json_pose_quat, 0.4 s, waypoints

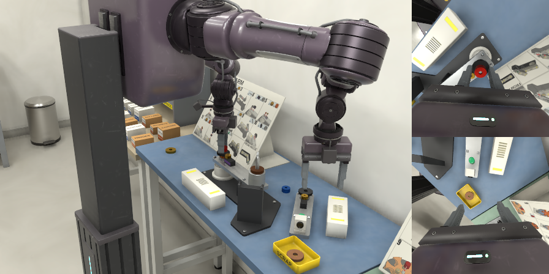R 335 -333 207, 0 0 -100, 79 -62 0, 77. L 383 141 119, 0 0 -100, 77 63 0, 38. Base. Camera -475 -977 772, 53 75 -40, 82 -58 -1
{"right": {"position": [0.335, -0.333, 0.207], "rotation": [0.001, 0.899, 0.438, 0.000], "gripper": 0.077}, "left": {"position": [0.383, 0.141, 0.119], "rotation": [0.001, -0.427, -0.904, -0.001], "gripper": 0.038}, "base": [0.000, 0.000, 0.000]}

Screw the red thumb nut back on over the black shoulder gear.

{"left": {"rotation": [0.002, -0.078, -0.997, -0.002]}}
